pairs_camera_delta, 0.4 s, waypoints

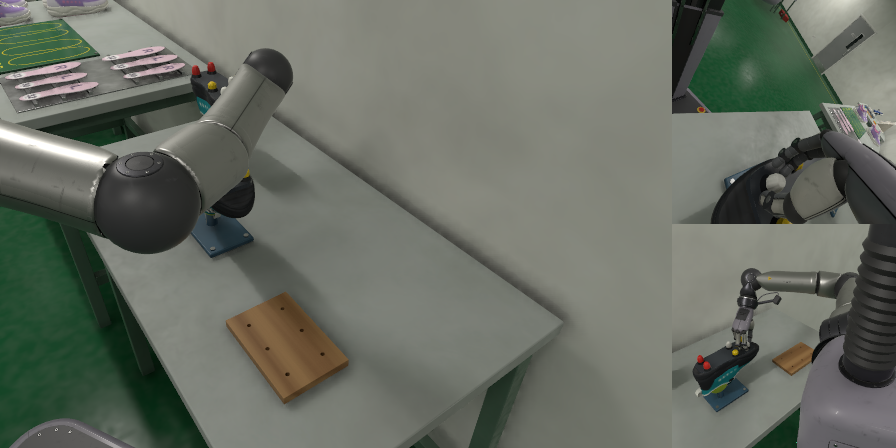R -186 -76 814, -1 80 60, -89 -28 36, 25, tips 11 21 104, 20 58 105, 5 58 105, -8 34 51. Base. Camera 619, 2 -80 -61

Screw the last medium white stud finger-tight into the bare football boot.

position x=+1 y=-1 z=-1 rotation rx=+1.5 ry=-48.8 rz=-36.5 grip=+1 thumb thumb_x=+1 thumb_y=+0 thumb_z=+0 index index_x=+0 index_y=+1 index_z=+0 middle middle_x=+0 middle_y=+1 middle_z=+0 ring ring_x=+0 ring_y=-1 ring_z=+4 | base forward=+0 left=+0 turn_left=+0.0
